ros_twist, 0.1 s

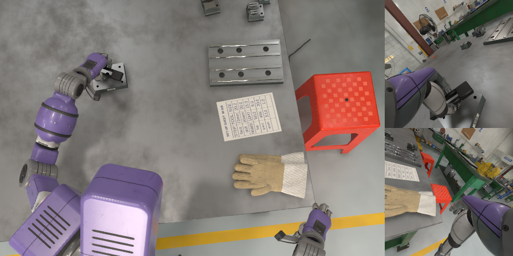R 499 -308 135, 0 0 -100, 100 0 0, 96, tips 15 -12 123, 21 106 124, 4 106 125, -13 107 122. L 495 528 82, 16 5 -99, -95 -28 -16, 26, tips 14 -26 124, 20 -67 125, 3 -67 125, -12 -67 121. Camera 280 -61 1371, 18 16 -97, 62 -78 -2

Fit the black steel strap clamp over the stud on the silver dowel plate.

right_twist: {linear: {x: 0.000, y: 0.000, z: 0.000}, angular: {x: 0.00, y: 0.00, z: 0.00}}
right_gripper: {position: 0.096}
right_thumb: {thumb_x: 0.000, thumb_y: 0.000, thumb_z: 0.000}
right_index: {index_x: 0.000, index_y: 0.000, index_z: 0.000}
right_middle: {middle_x: 0.000, middle_y: 0.000, middle_z: 0.000}
right_ring: {ring_x: 0.000, ring_y: 0.000, ring_z: 0.000}
left_twist: {linear: {x: -0.004, y: 0.002, z: -0.019}, angular: {x: 0.00, y: 0.00, z: 0.00}}
left_gripper: {position: 0.011}
left_thumb: {thumb_x: 0.000, thumb_y: 0.000, thumb_z: 0.000}
left_index: {index_x: 0.000, index_y: 0.000, index_z: 0.000}
left_middle: {middle_x: 0.000, middle_y: 0.000, middle_z: 0.000}
left_ring: {ring_x: 0.000, ring_y: 0.000, ring_z: 0.000}
